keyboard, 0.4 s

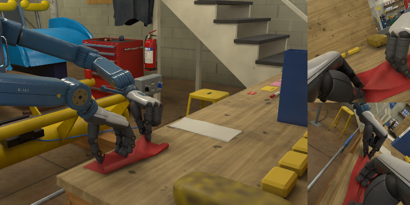R -155 464 987, 3 100 3, 68 -4 74, 58, tips 21 31 175, 29 112 176, 6 108 177, -18 104 172, -40 108 155. L -29 457 1132, 11 89 -44, -74 37 57, 0, tips 18 -58 178, 24 -75 179, 9 -64 89, -15 -61 79, -31 -60 72. Camera 1345, 0 28 96, 100 1 0

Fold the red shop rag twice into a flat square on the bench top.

R> a4 s4 x15 thumb 2 27 -3 index 1 -9 0 L> s1
